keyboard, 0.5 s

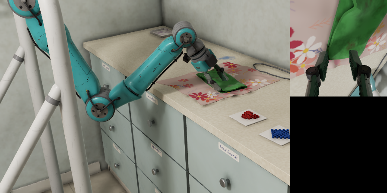R 224 560 1357, 53 84 12, 64 -49 59, 36. Camera 600, -3 40 92, 100 9 0

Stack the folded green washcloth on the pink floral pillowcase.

> a7 r39 s2 k9 e2 j5
